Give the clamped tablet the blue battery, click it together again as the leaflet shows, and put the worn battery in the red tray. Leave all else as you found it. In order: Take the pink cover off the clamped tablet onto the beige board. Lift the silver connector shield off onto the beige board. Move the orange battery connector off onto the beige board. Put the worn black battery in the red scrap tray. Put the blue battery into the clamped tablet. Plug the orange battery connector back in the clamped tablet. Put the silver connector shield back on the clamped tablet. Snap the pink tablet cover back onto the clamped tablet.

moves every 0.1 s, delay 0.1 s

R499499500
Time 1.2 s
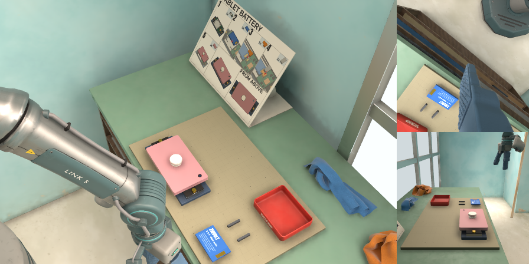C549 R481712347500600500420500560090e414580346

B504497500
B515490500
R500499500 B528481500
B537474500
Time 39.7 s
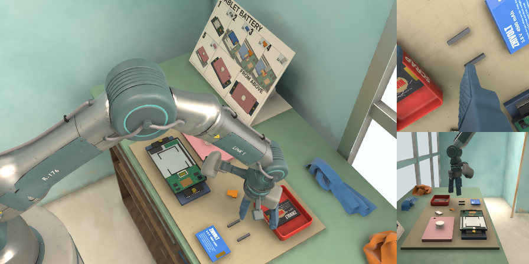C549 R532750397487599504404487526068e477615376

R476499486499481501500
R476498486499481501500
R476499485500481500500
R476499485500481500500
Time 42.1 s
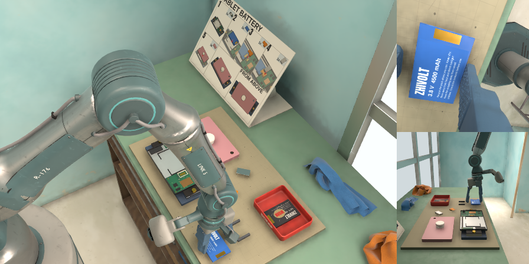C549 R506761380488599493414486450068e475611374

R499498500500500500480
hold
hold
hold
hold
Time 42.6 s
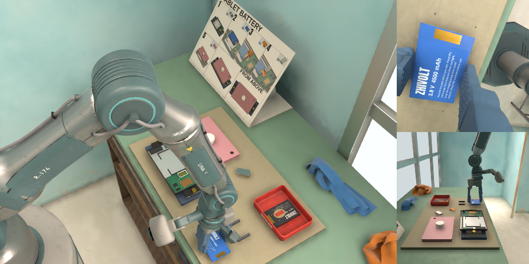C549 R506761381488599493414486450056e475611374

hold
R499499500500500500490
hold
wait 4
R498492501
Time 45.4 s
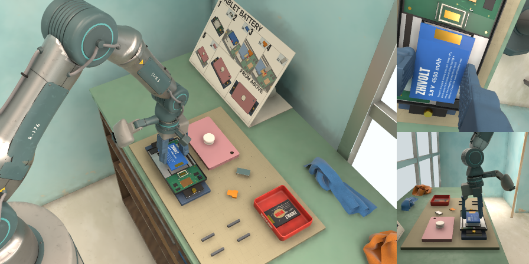C549 R477752449488599493414486450056e449610413

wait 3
R500499499
hold
R500499499
hold
hold
R499502499500501500500
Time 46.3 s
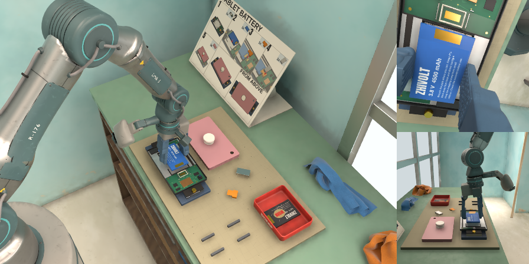C549 R477752449488599493414486450056e449610413

R499505499
R499507500
R499507500
R499506500
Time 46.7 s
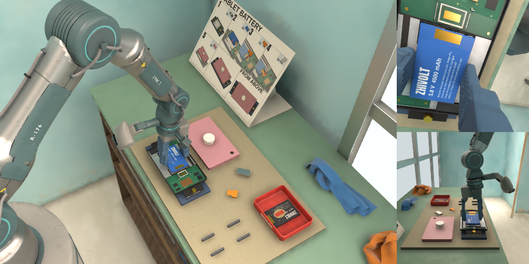C549 R477756449488599493414486451056e450612414

R500504499
hold
hold
hold
R499500499499500500514
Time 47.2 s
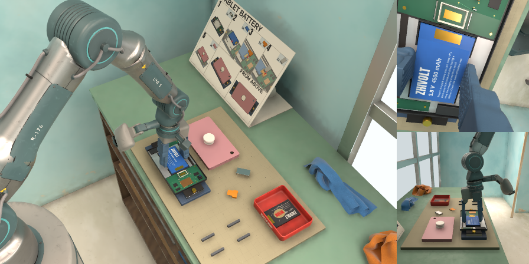C549 R477757449488599493414486451056e451612414

R499500499499500500507
hold
hold
hold
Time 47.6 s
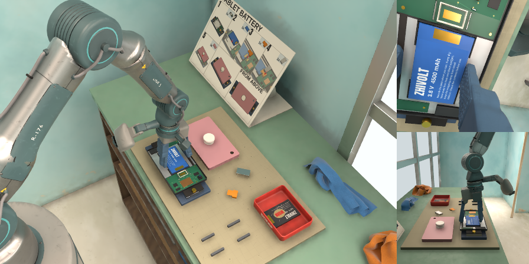C549 R477757449488599493414486451064e451613415

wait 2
R499499499
R498497498
R499491498
R502484497500502501476
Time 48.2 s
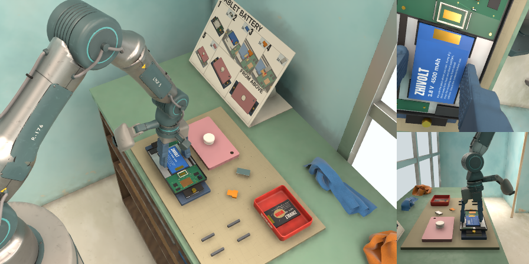C549 R477756448488599492414486451063e450612414

R513483492500507501500
R526486486500513502500
R535492483500516503500
R538496481500518504500
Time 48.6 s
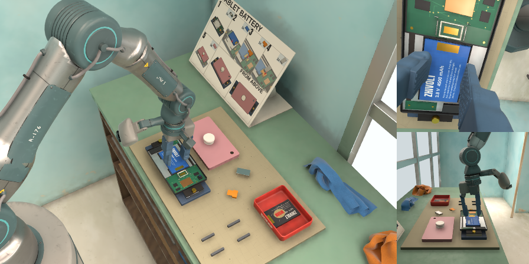C549 R484750445485599494409484463039e455610408

R537498481499518503500
R537498481499518503500
R538498481500518502500
R538499481500519502500
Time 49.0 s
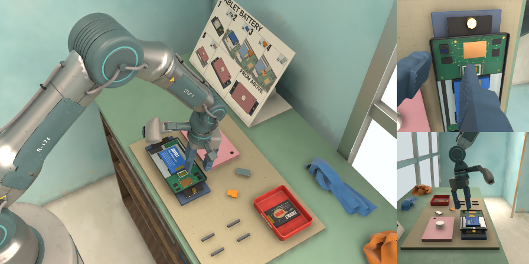C549 R501750437478598498403478488039e465615400

R537499482500519503500
R536501482499518503500
R533507484499516502500
R528514486500514501500
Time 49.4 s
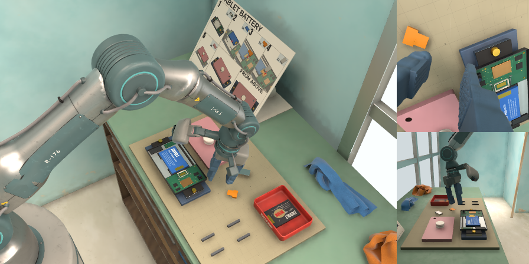C549 R517750429474596504405474515039e475622393

R517517491500509501500
R506516496
R499509500
hold
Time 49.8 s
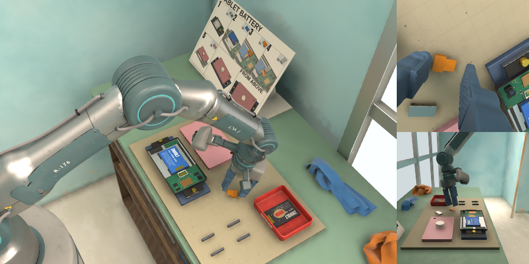C549 R523758426473596507407472525039e479629392

R499498500
R499499500500500499500
hold
hold
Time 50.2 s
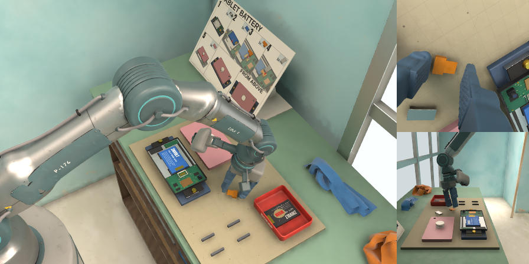C549 R523758426474596507407473525039e479629392

hold
hold
hold
R498498500
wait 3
R499504500500500500496
R500509500
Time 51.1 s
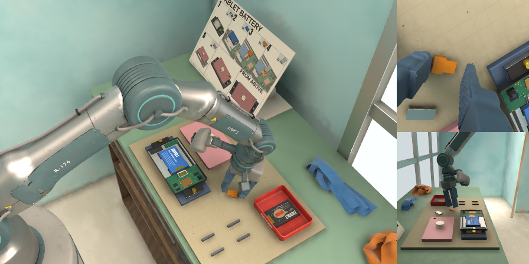C549 R523758426474596507407473525039e479629392

R500511500
R500509499
R500505499
R501503499
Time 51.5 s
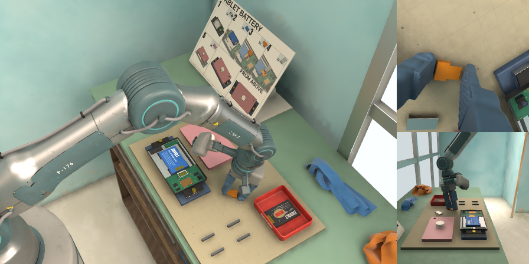C549 R524762426474596507407473525034e480632393

hold
R500502500
R500502500500500500497
hold
R500502499500500500492
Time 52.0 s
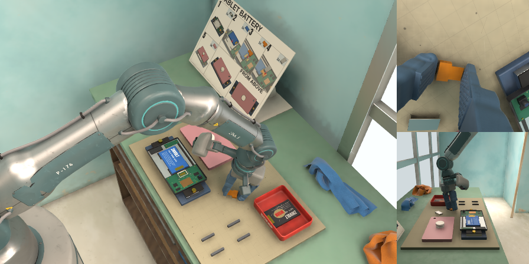C549 R524762426474596507407473525032e481633393

hold
hold
hold
R498501499500500501496
hold
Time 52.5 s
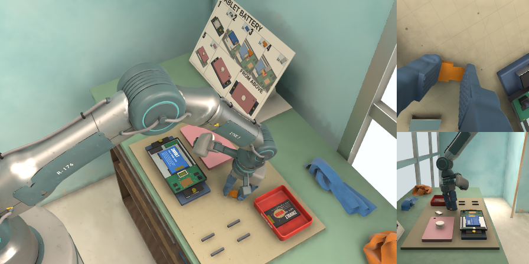C549 R525763426474596507407473525027e481633393

R498501499500500500500
hold
hold
R498493500
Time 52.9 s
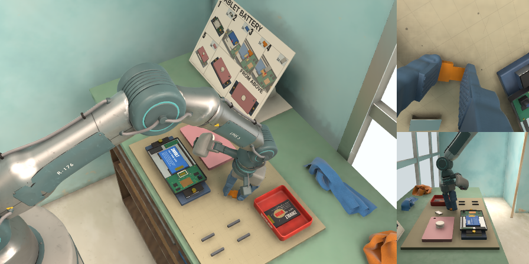C549 R525763426474596507407473525027e481633392

R496485501500502500500
R489475505500506500500
R480470508500510500500
R474474511500514500500
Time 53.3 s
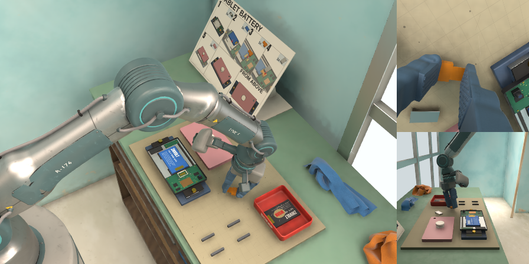C549 R522756427474596508409473531027e477624392

R471483513500517500500
R470491514500518501500
R470494515501518500500
R470497515501518500500
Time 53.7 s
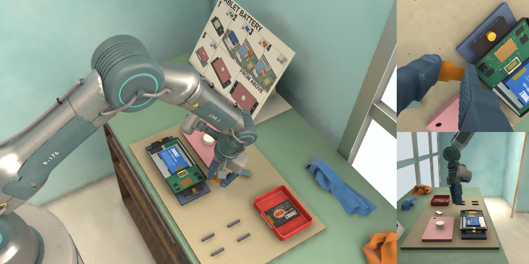C549 R510750433477596514419473552027e469615394

R469498514501518500500
R469499514500518500500
R470499514500517500500
R471501513500516500500
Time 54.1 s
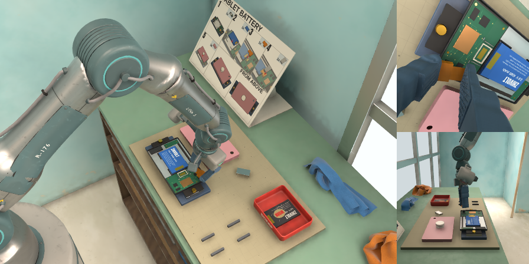C549 R498750439482596520436473572027e462609397

R474502512501515500500
R481504508501511500500
R489505504500507500500
R494503502
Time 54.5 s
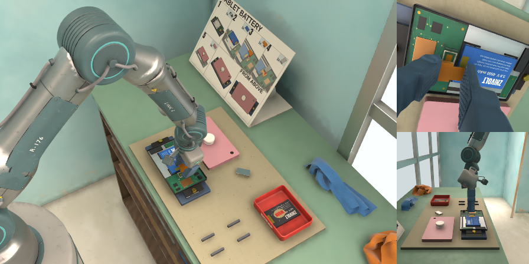C549 R489751444486596523451473583027e459607400

hold
hold
hold
R499503499
R499507499500499500500
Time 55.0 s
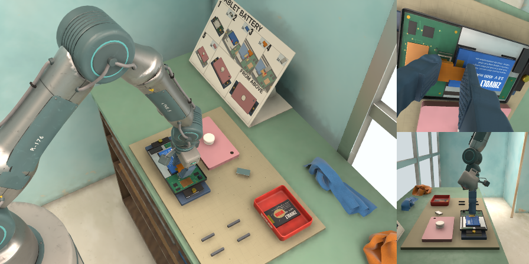C549 R488752444486596523452473584027e459608400

R499508500
R499506500
hold
hold
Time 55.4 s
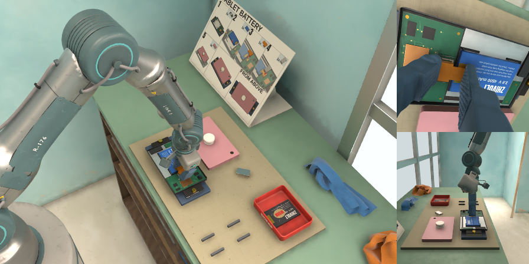C549 R488756444486596523451473583027e460610401

hold
R498499500500499500514
R498499500500499500504
hold
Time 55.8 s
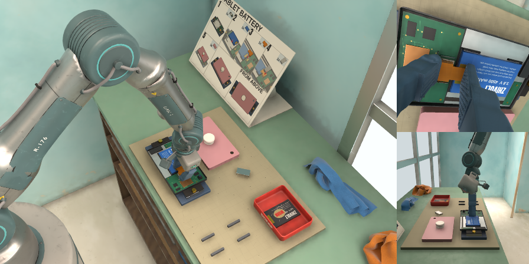C549 R488756444486596523451473583028e460610401

hold
hold
R499499500
R499496501
R499492500
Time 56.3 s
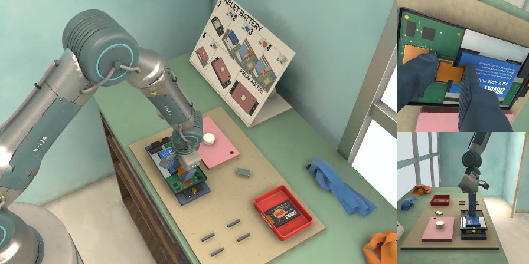C549 R488756444486596523451473583031e460610401

R497490502
R494492506500501500500
R493496510
R494500509
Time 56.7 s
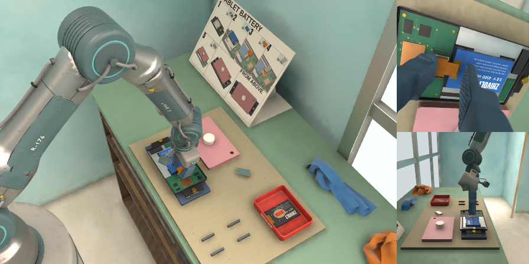C549 R487753446486596523451473583031e458608402

R495502506
R497504502
R499503500
hold
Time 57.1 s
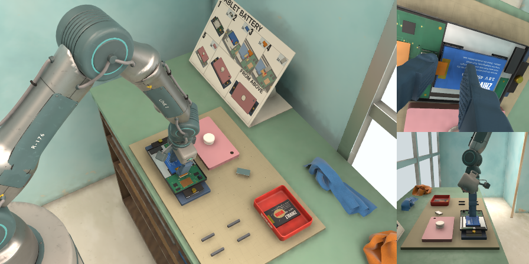C549 R485754448486596523451473583031e458609403

hold
R500494500
R503486499501499500500
R514482498500493499500
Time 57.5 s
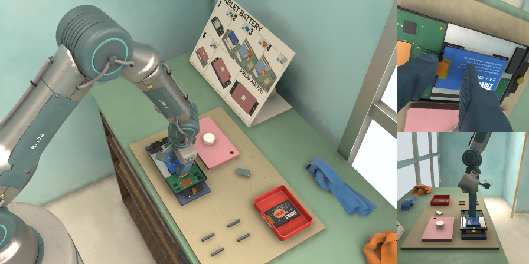C549 R486752448486596523451473583031e457608402

R525483497499487498520
R533488498499484498500
R535493497499483498500
R535496496498482498500
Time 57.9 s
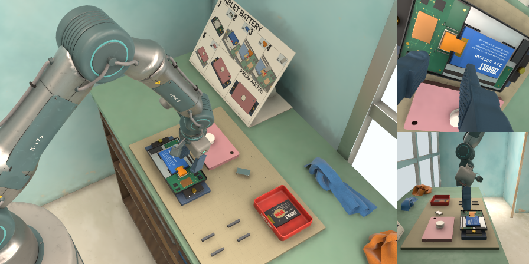C549 R497747448484597519436475573051e461610400

R535497497498482498500
R535499497498482498500
R535501497498482497500
R535504497498482497500
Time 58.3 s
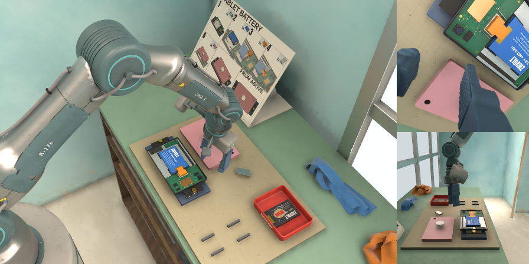C549 R513746446483598512418479553051e468618400

R535507497499482497500
R533514497499484497500
R528519497499486498500
R517520498499491498500
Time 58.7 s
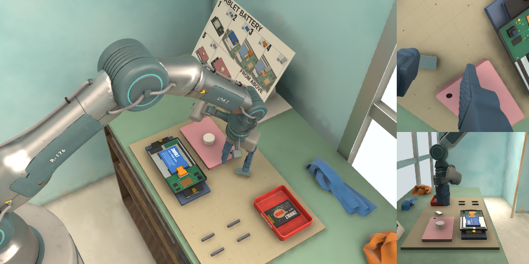C549 R527751445484598506407482531051e475631401

R507517499499496498500
R500509500
R498502500
hold
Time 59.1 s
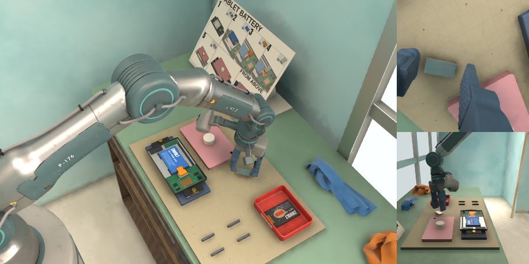C549 R531758445484599504405484526051e477635402

hold
R500504499
R501510499
R501512499
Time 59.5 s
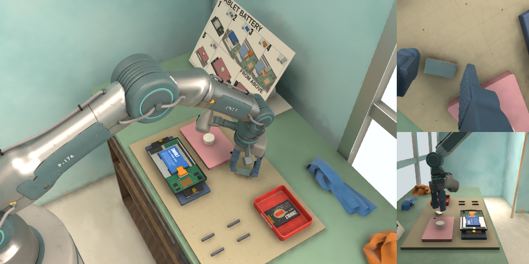C549 R531759444485599504405484526051e477637402

R500510500
R501505500
R502502499
R501500499500500500479
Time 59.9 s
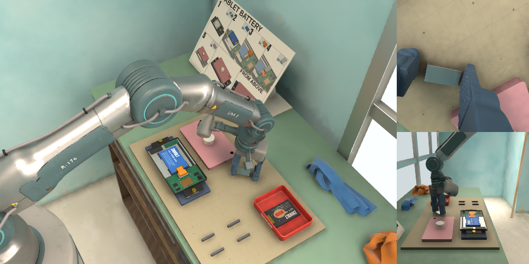C549 R532763444485599504405484526051e478640403

hold
hold
hold
hold
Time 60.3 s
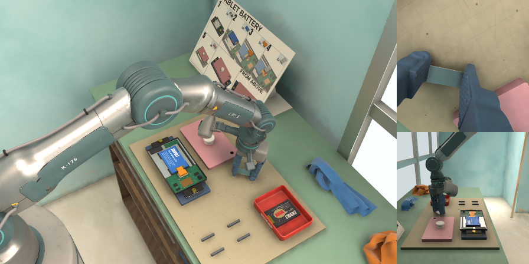C549 R533763444485599504405484526039e478640403

hold
R498492500
R496483499500499500500
R488473497500494500500
R477469495500489500500
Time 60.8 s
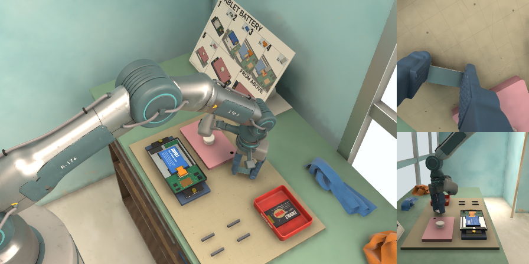C549 R532759444485599504404484524039e476634402

R469473494500485500500
R464482492500483501500
R462490492500482501500
R462494492499482501500
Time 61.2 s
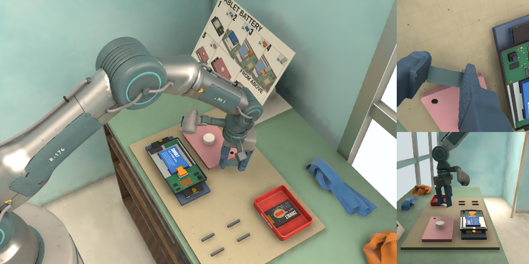C549 R519750441484599501401484502039e469621401

R462497492499482501500
R463499493499482501500
R463499492500482500500
R463499492500482500500
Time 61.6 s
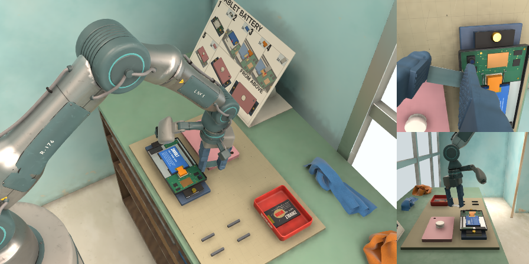C549 R503749438484599496404484476039e462613403

R464500492500483500500
R468502494499485501500
R477505495499489501500
R486505497500494500500
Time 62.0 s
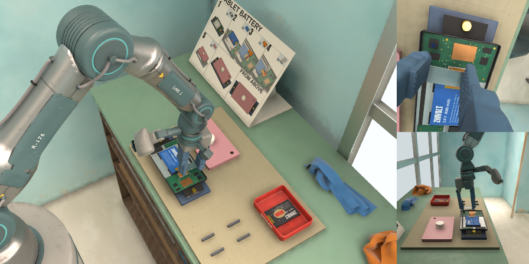C549 R489750435486599492413484454039e456609405

R493503498500497500500
R497500499
hold
hold
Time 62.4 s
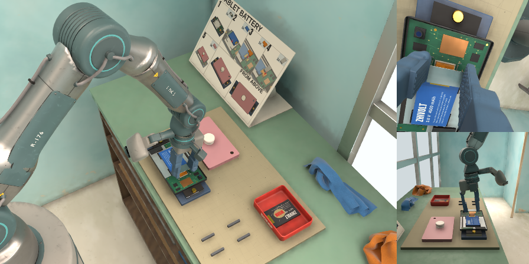C549 R487752435486599492415484450039e456609405

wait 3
R500499500
hold
hold
R499499499
hold
R499501500
R498504500500501500500
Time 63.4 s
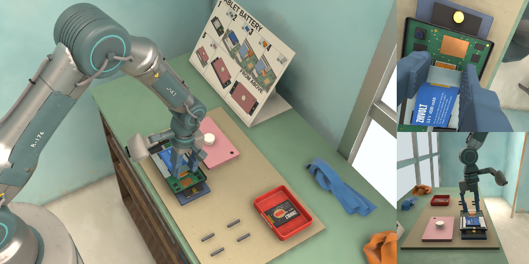C549 R487752435486599492415484450039e456609405

R497507500
R498508500
R499508500
R499506500
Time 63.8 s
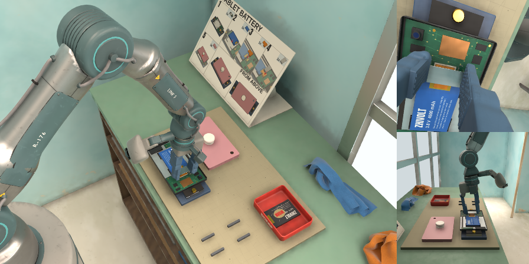C549 R487755435486599492414484451039e457612407

R499503499
R498502499
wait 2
R498501499
R498500499500500500515
R498499499500500500509
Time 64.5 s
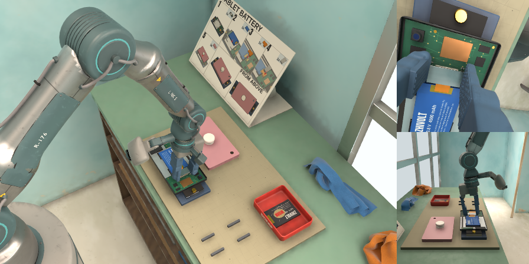C549 R487756435486599492414484451039e458612407

hold
hold
R499500500
R498500499
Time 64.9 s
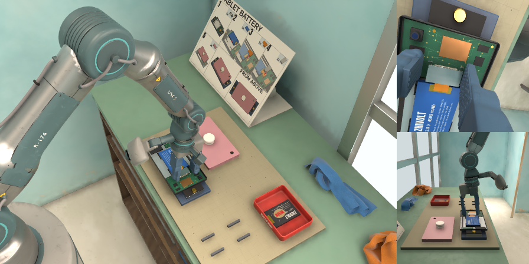C549 R487756435486599492414484451047e457612407

R498498499
R498493500
R500487503
R507484515501500498500
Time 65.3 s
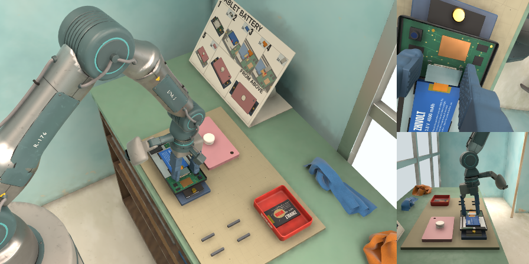C549 R487755435486599492414484451048e456610406

R515486528501500497508
R520491539502500496500
R522495543503500496500
R523498544503500496500
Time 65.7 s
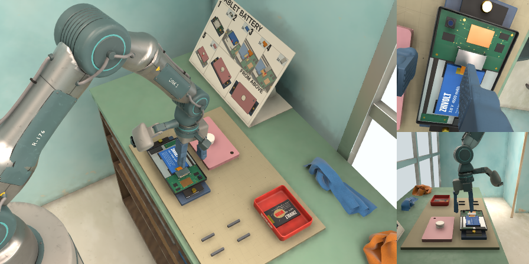C549 R494750448491599494414489451056e456614410

R523499544503500495500
R521501542503500495500
R518502537503500496500
R513504525503500497500
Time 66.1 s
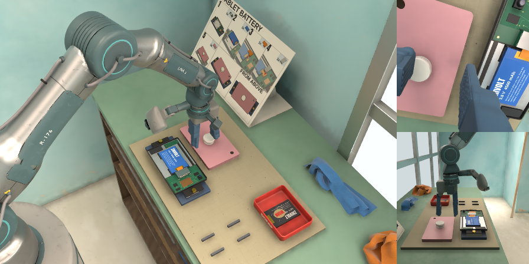C549 R503750467496600497413495450056e457623417

R507506514
R502504505
R500500501501500499500
hold
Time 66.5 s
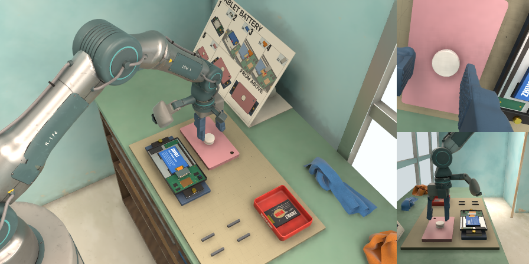C549 R506753472498600499413498450056e458626419

hold
R500504500500499500496
R501509499
R501512499500499500500
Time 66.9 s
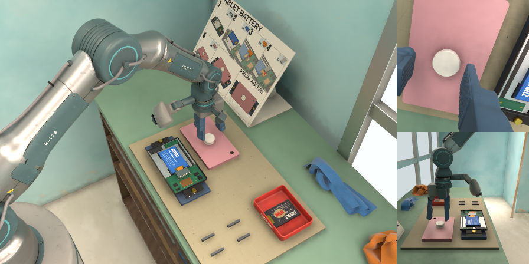C549 R507754472498600499414498450056e458628419

R500512499
R499510500
R499509500
R500505500
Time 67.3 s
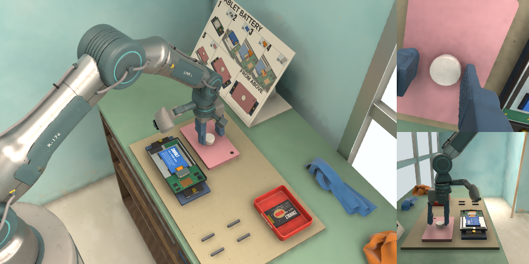C549 R507759472498600499414498449052e459631421

R501501500
R501498500
R500498500
hold
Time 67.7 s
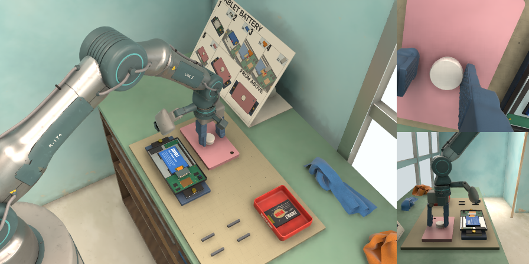C549 R508760472498600499414498449052e460632421

R499499500500500499476
R499499499
hold
hold
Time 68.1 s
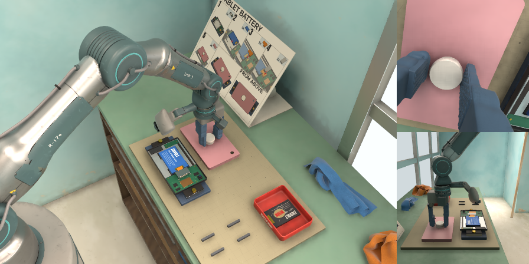C549 R508760472499600499414499449036e460632421

hold
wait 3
R499491500
R498483498
R493472493
